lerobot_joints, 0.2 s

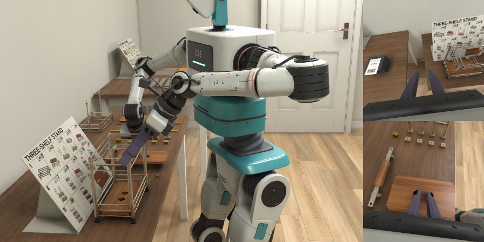R joints 53 59 -93 116 -123 95 1, 273 -360 52, -21 -40 -89, -89 46 0, 18. L joints 113 77 -116 132 68 -49 37, 472 233 304, 57 -29 -77, -46 -89 0, 32. Torso joints 386. Base. Camera 690 1231 729, -34 -89 -31, -93 37 -4
{"right_j1.pos": 53.2, "right_j2.pos": 59.3, "right_j3.pos": -93.1, "right_j4.pos": 116.0, "right_j5.pos": -123.3, "right_j6.pos": 95.1, "right_j7.pos": 1.2, "right_grip.pos": 14, "left_j1.pos": 112.8, "left_j2.pos": 77.1, "left_j3.pos": -116.4, "left_j4.pos": 132.5, "left_j5.pos": 68.2, "left_j6.pos": -49.0, "left_j7.pos": 36.7, "left_grip.pos": 25, "t1.pos": 385.6, "forward.pos": 0.0, "left.pos": 0.0, "turn_left.pos": 0.0}

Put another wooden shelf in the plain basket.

{"right_j1.pos": 56.4, "right_j2.pos": 61.7, "right_j3.pos": -92.0, "right_j4.pos": 122.5, "right_j5.pos": -122.2, "right_j6.pos": 99.8, "right_j7.pos": -1.4, "right_grip.pos": 9, "left_j1.pos": 112.8, "left_j2.pos": 77.1, "left_j3.pos": -116.4, "left_j4.pos": 132.5, "left_j5.pos": 68.2, "left_j6.pos": -49.0, "left_j7.pos": 36.7, "left_grip.pos": 25, "t1.pos": 385.7, "forward.pos": -0.1, "left.pos": 0.0, "turn_left.pos": 0.0}
